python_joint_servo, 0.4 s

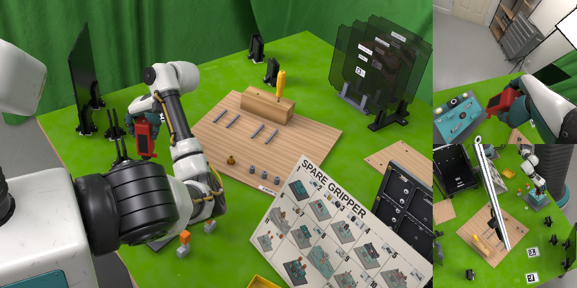R joints 30 29 91 57 -95 -39, 525 -323 272, -1 1 -100, 66 75 0, 36, tips 10 22 124, 20 71 125, 4 74 126, -12 61 121, -28 67 109. Torso joints 457. Base. Camera -435 -99 1088, 69 -31 -66, -39 -92 3
arm.servo_j([0.530, 0.512, 1.596, 0.989, -1.655, -0.677])
arm.gripper.move(0.036)
arm.move_thumb(0.010, 0.022, 0.124)
arm.move_index(0.020, 0.071, 0.125)
arm.move_middle(0.004, 0.074, 0.126)
arm.move_ring(-0.012, 0.061, 0.121)
arm.move_little(-0.028, 0.067, 0.109)
torso.move(0.457)
base.move(0.000, 0.000, 0.000)

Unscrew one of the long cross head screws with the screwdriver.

arm.servo_j([0.531, 0.514, 1.601, 0.992, -1.657, -0.671])
arm.gripper.move(0.021)
arm.move_thumb(0.019, 0.062, 0.108)
arm.move_index(0.020, 0.048, 0.118)
arm.move_middle(0.004, 0.059, 0.121)
arm.move_ring(-0.012, 0.060, 0.120)
